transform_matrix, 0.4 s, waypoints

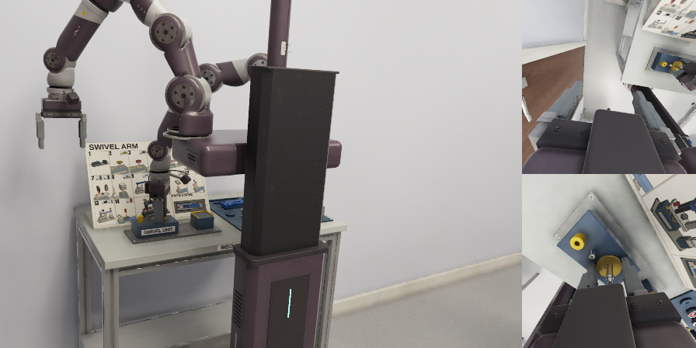R 299 181 58, -1 -3 -100, 86 -51 1, 45. L 268 475 312, 0 1 -100, 0 -100 -1, 94. Base. Camera -1060 650 551, 83 -52 -23, -51 -86 7
right matrix: 0.507 0.862 -0.007 0.299 0.862 -0.507 -0.028 0.181 -0.027 0.008 -1.000 0.058; gripper: 0.045
left matrix: 1.000 0.000 -0.002 0.268 0.000 -1.000 0.006 0.475 -0.002 -0.006 -1.000 0.312; gripper: 0.094
base: 0.000 0.000 0.000

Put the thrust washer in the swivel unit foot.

right matrix: 0.507 0.862 -0.006 0.299 0.862 -0.507 -0.026 0.181 -0.025 0.008 -1.000 0.055; gripper: 0.039
